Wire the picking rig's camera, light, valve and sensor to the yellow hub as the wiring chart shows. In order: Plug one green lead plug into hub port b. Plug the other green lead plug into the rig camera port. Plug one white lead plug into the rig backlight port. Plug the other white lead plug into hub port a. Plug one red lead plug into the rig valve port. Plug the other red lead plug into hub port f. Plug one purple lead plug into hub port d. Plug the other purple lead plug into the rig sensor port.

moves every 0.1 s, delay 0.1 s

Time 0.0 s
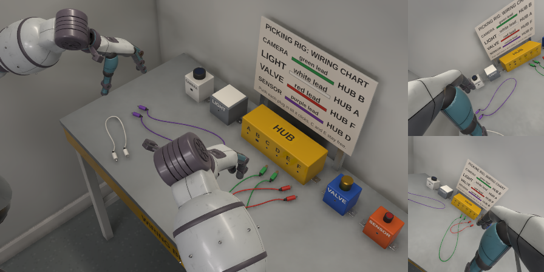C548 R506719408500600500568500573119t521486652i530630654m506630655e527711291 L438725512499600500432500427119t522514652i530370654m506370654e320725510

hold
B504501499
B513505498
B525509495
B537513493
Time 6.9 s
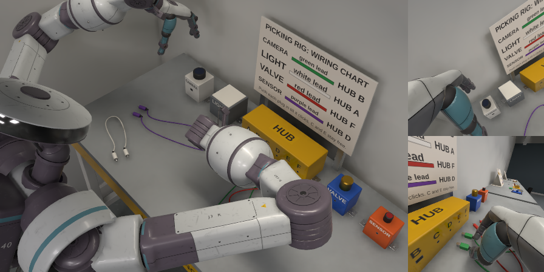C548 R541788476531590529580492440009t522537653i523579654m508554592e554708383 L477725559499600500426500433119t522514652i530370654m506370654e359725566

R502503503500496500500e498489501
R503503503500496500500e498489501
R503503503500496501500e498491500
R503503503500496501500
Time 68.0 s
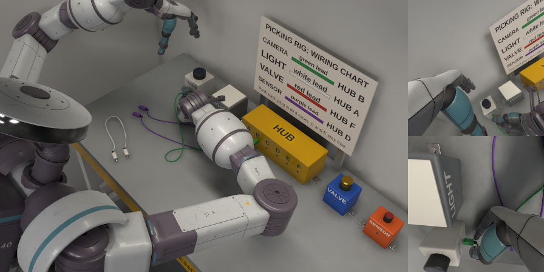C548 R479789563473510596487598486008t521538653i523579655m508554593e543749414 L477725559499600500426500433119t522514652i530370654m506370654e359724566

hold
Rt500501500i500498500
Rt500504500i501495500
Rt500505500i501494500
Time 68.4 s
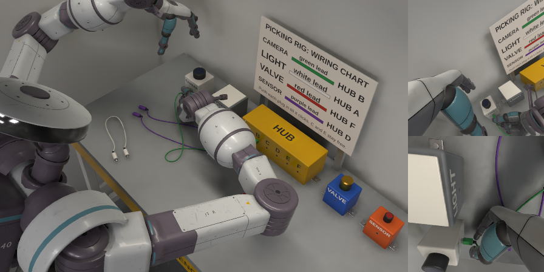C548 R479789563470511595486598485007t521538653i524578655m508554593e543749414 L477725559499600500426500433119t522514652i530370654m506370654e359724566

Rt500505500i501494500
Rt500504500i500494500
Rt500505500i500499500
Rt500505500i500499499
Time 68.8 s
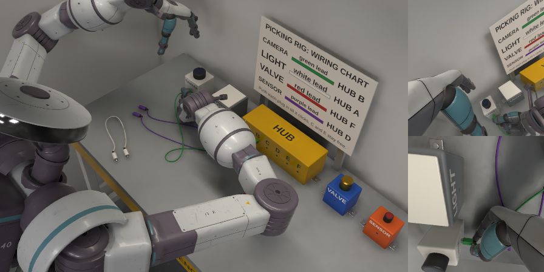C548 R478789563470511595486598485000t521543653i524573656m508554593e543749414 L477725559499600500426500433119t522514652i530370654m506370654e359724566

Rt500506500
Rt500507499
Rt500507499
Rt500507499
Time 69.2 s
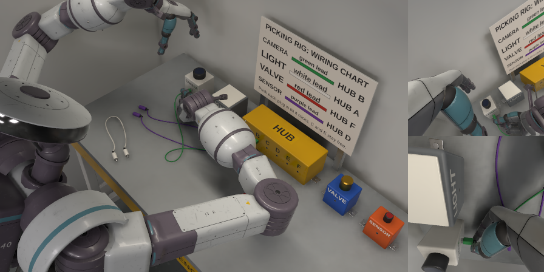C548 R479789563470511595486598485000t521547654i524574656m508554593e543749414 L477725559499600500426500433119t522514652i530370654m506370654e359724566

R500500500
Rt502510497i502488497m500500499
Rt503521492i504477492m500500496
Rt504529487i505469487
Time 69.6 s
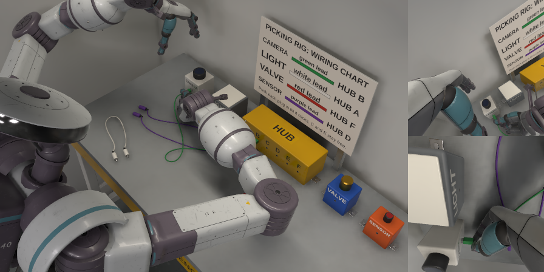C548 R479789563470511595486598485000t520551654i524574656m508554593e543749414 L477725559499600500426500433119t522514652i530370654m506370654e359724566

R501500501t503522491i504476491m500500496
R503500501500500499500t502514495i501482494m500500496
R504500502t502516494i500480493m500500496
R504500503t503520492i502476491m500500496
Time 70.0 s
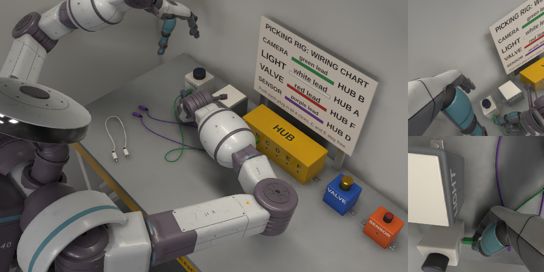C548 R479789563470511595487598485000t520553653i524574656m508554587e543749414 L477725559499600500426500433119t522514652i530370654m506370654e359724566

R505500504t505523491i505473490m500500496
R506500505t506526489i506471488m500500496
R507500505t506528488i506467486m500500496
R508499506t507528487
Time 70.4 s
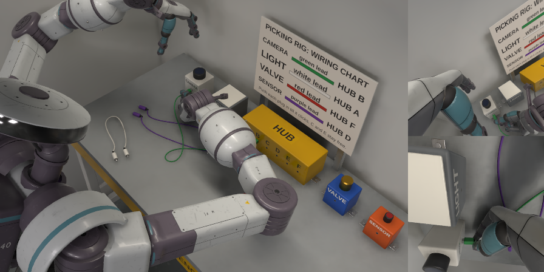C548 R479789564470511595487598484000t518554652i524574656m508555582e543749415 L477725559499600500426500433119t522514652i530370654m506370654e359724566

R509499507m500501498
R509499508
R510499508
R512499509
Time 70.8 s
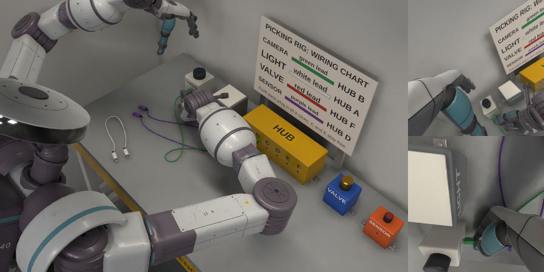C548 R479789564469512594487598484000t517555652i524575656m508555579e543749415 L476725559499600500426500433119t522514652i530370654m506370654e359724566

R513499510
R501502501500500500500
R501502501
hold
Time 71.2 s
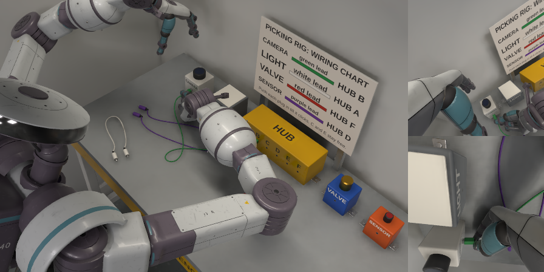C548 R479789564469512594486598483000t517555652i524574656m508556579e543749415 L477725559499600500426500433119t522514652i530370654m506370654e359724566

hold
hold
hold
R502501501
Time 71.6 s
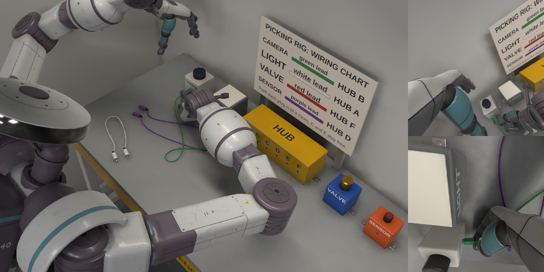C548 R479789564469512594486598483000t517555652i524574656m508556579e543749415 L477725559499600500426500433119t522514652i530370654m506370654e359724566

R501501500
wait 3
R501500501
R501499501
R501498500
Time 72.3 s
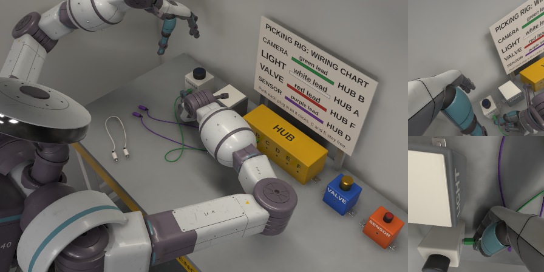C548 R479789564469512594486598483000t517554652i524573656m508556579e543749415 L477725559499600500426500433119t522514652i530370654m506370654e359724566

R501498500
R502498501
R503498502
R504498503
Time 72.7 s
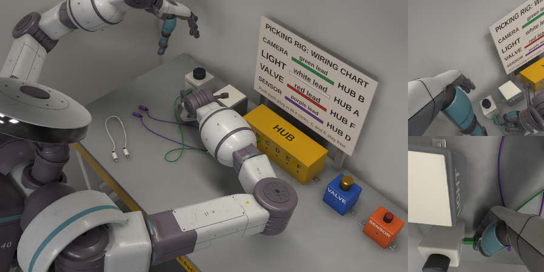C548 R479789564469512594486598483000t517555652i524574656m508556579e543749415 L477725559499600500426500433119t522514652i530370654m506370654e359724566

R504498504
R505498505
R506498506
R507498506
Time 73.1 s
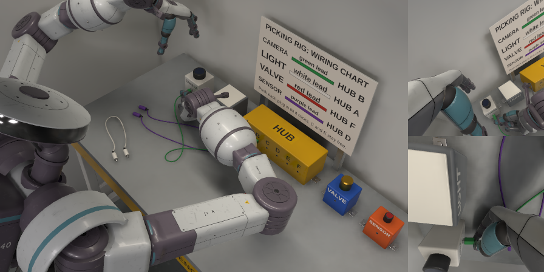C548 R479789564468512594486597482000t517555652i524574656m508556579e543749415 L477725559499600500426500433119t522514652i530370654m506370654e359724566

R508498507
R509498508
R510498508
R511498509
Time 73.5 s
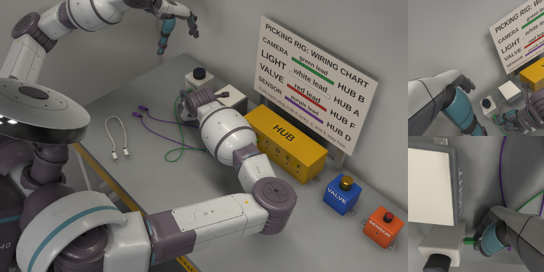C548 R479789564468513594486597482000t516555651i524574656m508556579e543749415 L476725559499600500426500433119t522514652i530370654m506370654e359724566

R512498510
R501502501500500500500
R501502501
hold
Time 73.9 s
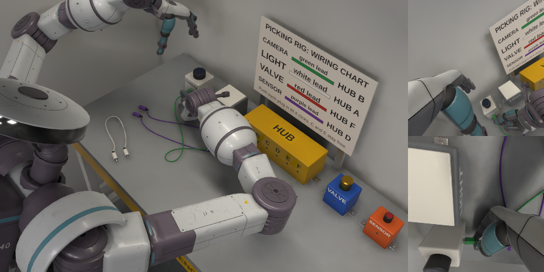C548 R479789564468513594485597481000t517555651i524574656m508556579e543749415 L476725559499600500426500433119t522514652i530370654m506370654e359724566

hold
hold
hold
hold
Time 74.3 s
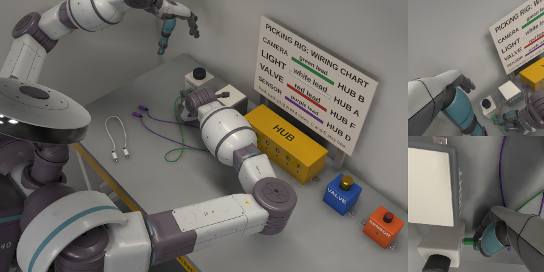C548 R479789564468513594485597481000t516555652i524574656m508556579e543749415 L477725559499600500426500433119t522514652i530370654m506370654e359724566

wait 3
R504500503
R505499504
R506498505
R507497505
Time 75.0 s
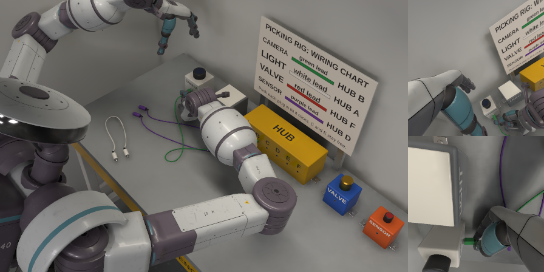C548 R479789564467513594485597481000t516555651i524574656m508556579e543749415 L477725559499600500426500433119t522514652i530370654m506370654e359724566

R507496506
R508496506
hold
R508496506
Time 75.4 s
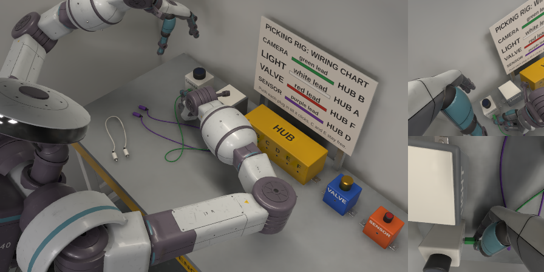C548 R479789564467514593485597481000t516555651i524574656m508556579e543749416 L477725559499600500426500433119t522514652i530370654m506370654e359724566

hold
R508496506
R507497505
R506497505
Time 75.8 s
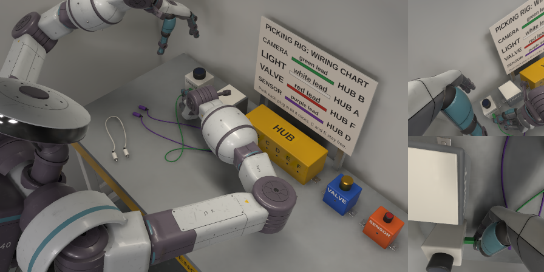C548 R480789565467514593485597480000t517555651i524575656m508556579e543749416 L477725559499600500426500433119t522514652i530370654m506370654e359724566

R507497505
R507497506
hold
hold
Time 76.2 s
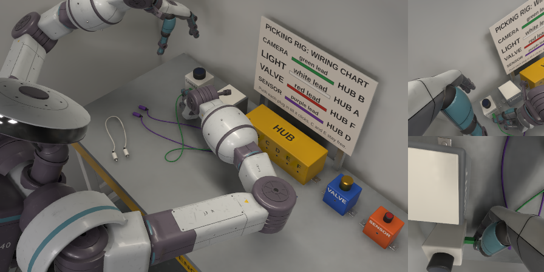C548 R480788565467514593485597480000t517555651i524575656m508556579e542749416 L477725559499600500426500433119t522514652i530370654m506370654e359724566

R502501501501500500500t508526489
R502501502501501499500t507516493i505475490m500500502
Rt505497499i502492496m500499509
R504498501t504483502i499504499m500499507
R509493493t504482502i498506499m500499510
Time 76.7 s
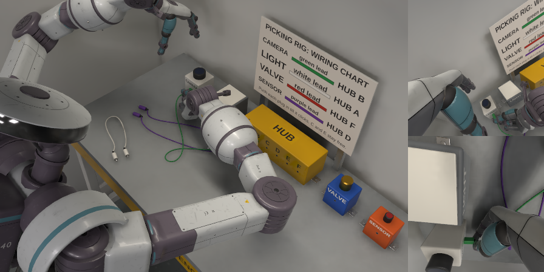C548 R480789565467514594485597480000t518553651i525574656m508555582e543749416 L477725559499600500426500433119t522514652i530370654m506370654e359724566

R512486484t503484502m500500507
R504474479499499499500t501494500i500502499m500499504
R493465480495497497500t500499500m500500501e507470496
R487469486486494491500t499502500i500499500
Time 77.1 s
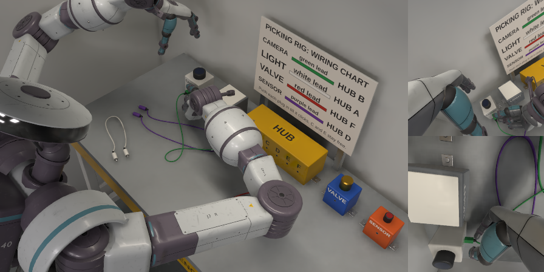C548 R483783559468514594486597481012t522535654i523581655m509554592e545746410 L477725559499600500426500433119t522514652i530370654m506370654e359724566

R487478491479490486500
R487484493476489484500
R488486493475489483500
R488487493476489483500
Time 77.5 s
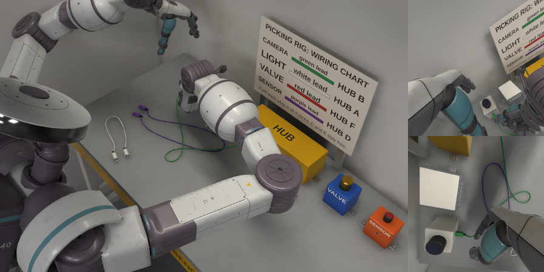C548 R478774553463543582506590456010t521537654i523580655m509554592e543726420 L477725559499600500426500433119t522514652i530370654m506370654e359724566

R488489493478490484500
R489491495482492486500
R492494497487495489500
R496498498493497494500
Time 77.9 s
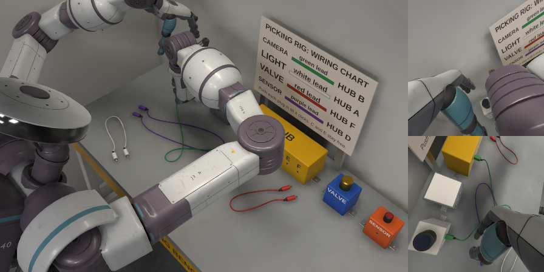C548 R475770550465570562530571436010t521537654i523580655m509554592e533710436 L477725559499600500426500433119t522514652i530370654m506370654e359724566

hold
hold
R500500500
hold
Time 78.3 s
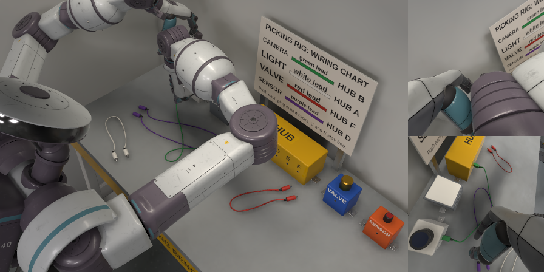C548 R473770549468578554537563432010t521537654i523580655m509554592e530707439 L477725559499600500426500433119t522514652i530370654m506370654e359724566

hold
hold
hold
Rt500495501i499507502
Rt500480503i498524503
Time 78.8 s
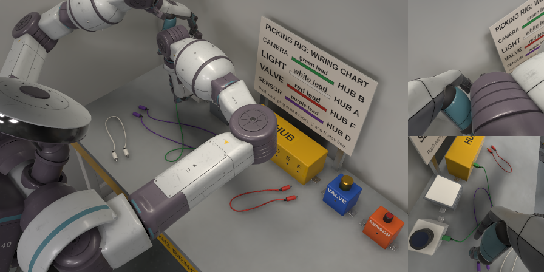C548 R473770549469578554537563432010t521537654i523580655m509554592e530707440 L477725559499600500426500433119t522514652i530370654m506370654e359724566

Rt500464501i498537500
Rt501461498i500536497
Rt500469495i500526495
hold
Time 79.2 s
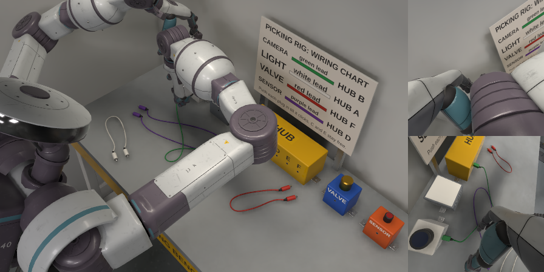C548 R473770549469578554537563432062t521503655i521617656m509554593e530707439 L477725559499600500426500433119t522514652i530370654m506370654e359724566

Rt500493498
Ri500501500
hold
hold
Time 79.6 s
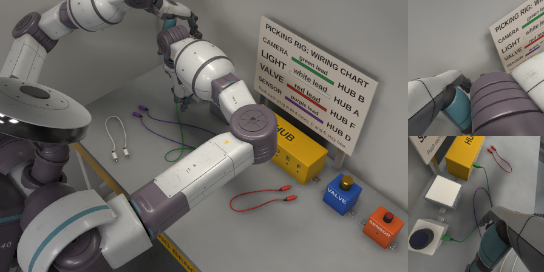C548 R473770549468578554537563432085t521486652i521630653m509554593e530707439 L477725559499600500426500433119t522514652i530370654m506370654e359724566

Rt500507502i500499501 L495501507500494500500
Rt500510502i500496502 L489502516500487500500
Rt500512501i500493502 L483503525500481500500
Rt500511500i500491501 L479504530500477500500
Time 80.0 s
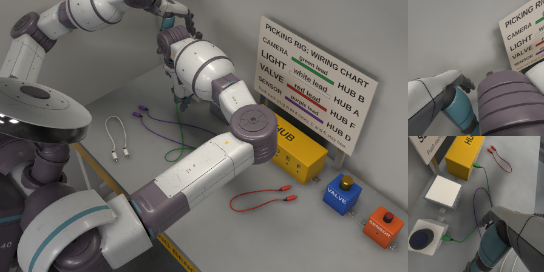C548 R473770549468578554537563432075t521494653i521626654m509554593e530707439 L474726564499600500435500424119t522514652i530370654m506370654e358724566

Rt500510500i500490501 L476504534500473500500
R499500499500501500500t500510500i500490500 L475504536500471500500e491493499
R494501495497506499500t500510499i500490500 L474505537501470501500e486484499
R487502490494512497500t501510494i500490500e491488510 L473505538501470501500e485475498
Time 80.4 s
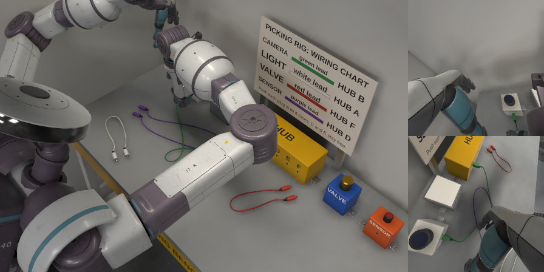C548 R473770549469578555537563432058t521506653i522615655m509554593e530707439 L465727576500600499465499406119t522514652i530370654m506370654e353724566

R479503485491518496500t502511486i500490495 L473504538501470500500e486471497
R475501481489522496500t502510483i501490489 L473503538501470500500
R472505478486525497500t501506487i502491485 L473505537501470501500
R472506478484527498500t501506493i503491486 L475507537500471501500
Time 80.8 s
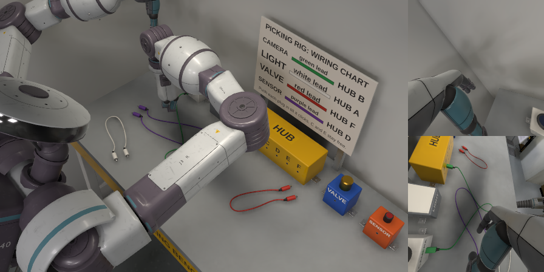C548 R465771541489586550517551416033t524522638i522598646m509554593e525702445 L452729594500600499515499401119t522514652i530370654m506370654e348714565

R472507479484528500500t500508497i502491491 L477505536500472501500e492455493
R472507478484528502500t500510499i502491497 L478502532501474501500e493452492
R472507477484528503500 L478500529501476500500e498461493
R474506478485528505500i500495500 L482498524501481500500e500475495
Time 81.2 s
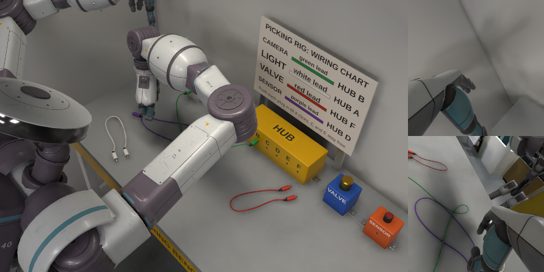C548 R454774531506595530480530407018t524532633i525586635m509554593e518703453 L442731609500600499552499415119t522514652i530370654m506370654e347703563

R474511479485528507500t500500499i500496500 L488504517501486501500e503486497
R476512480486528508500t500499500 L492502513501490500500e503489498
R477514479487528509500t500501500 L496501507501495500500e501495499
R478514479488528511500t501500500i500498499 Le501498500
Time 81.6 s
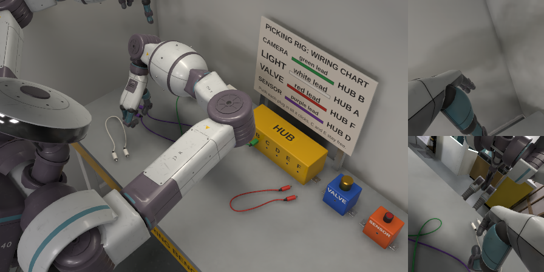C548 R444778522507599510445512417014t524533633i526582636m509554593e517709454 L437732615500600500566500425119t522514652i530370654m506370654e347695561

R480516480490526512500t501504499i501495498m500500497
R483517482492524512500t500499500i500499500m500501500
R485520483494520510500t500501501i500502501
R486522485496515508500t499500501m500500502
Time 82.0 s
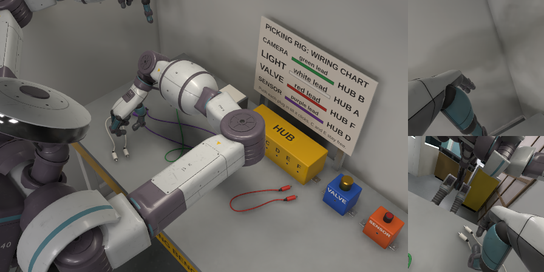C548 R434786511491599494416489447011t525535633i526579635m509554591e525719448 L437732615500600500567500426119t522514652i530370654m506370654e347694561

R487521487498508506500
R490517490499503503500
R494509495
R498503499
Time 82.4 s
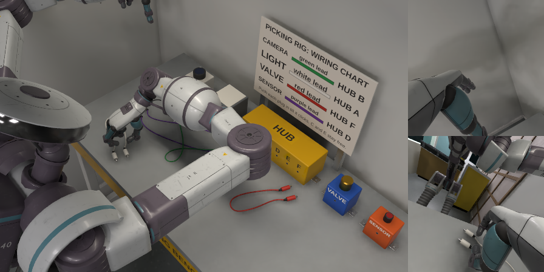C548 R429793506485599492412483456012t524535634i526581635m509554593e529727443 L437732615500600500567500426119t522514652i530370654m506370654e347694561

hold
hold
hold
R500501500
R501503499
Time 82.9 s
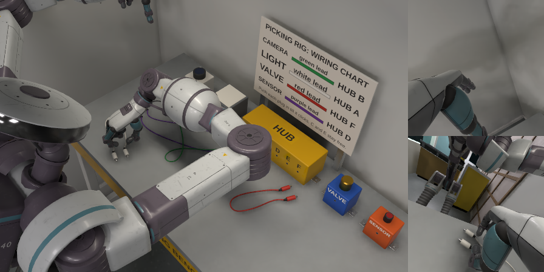C548 R429794506485598492412483456012t524535634i526581635m509554593e529728443 L437732615500600500567500426119t522514652i530370654m506370654e347694561

R502505498
R502505498501501500500
R502504498
R502504498
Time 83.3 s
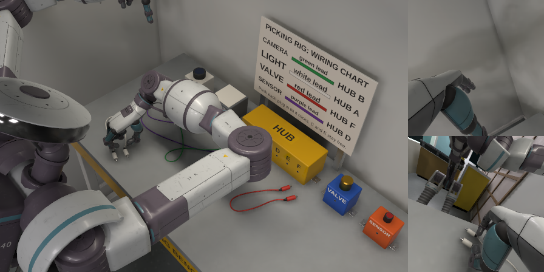C548 R429796506484598492412483457012t524535634i526581635m509554593e530729442 L437732615500600500567500426119t522514652i530370654m506370654e347694561

R501505498
R501505498
R501505498
R501504498
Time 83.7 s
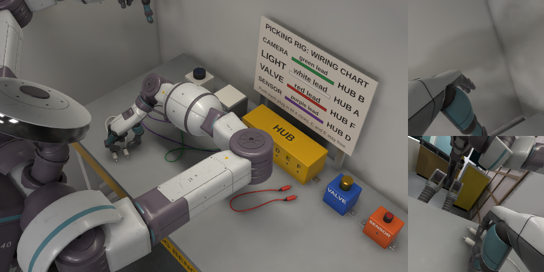C548 R430798505484599493411483457012t524535634i526581635m509554593e530730441 L437732615500600500567500426119t522514652i530370654m506370654e347694561

R501505498
R501505499e501499499
R500505499
R500505499
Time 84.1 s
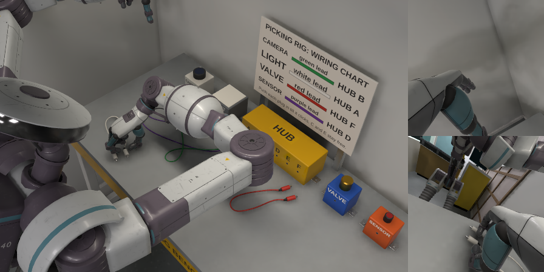C548 R430800504484599493411483457012t524535634i526581635m509554593e531731440 L437732615500600500567500426119t522514652i530370654m506370654e347695561

R500505499
R500505500
R500500500
hold
